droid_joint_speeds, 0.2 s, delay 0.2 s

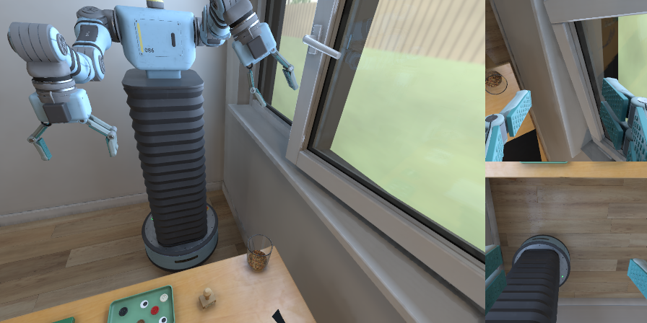R joints 68 0 46 0 -114 0, 552 -212 1126, 0 0 -100, 0 -100 0, 120. L joints 92 -9 18 -35 -104 -13, 591 252 1274, 14 55 -83, 17 81 56, 74. Torso joints 502. Camera 1079 -21 1411, -78 32 -54, 33 94 7

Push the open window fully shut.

[0.00, 0.00, 0.00, 0.00, 0.00, 0.00, 0.00, -0.22, -0.10, 0.26, -0.61, 0.07, -0.19, 0.50, 0.001]
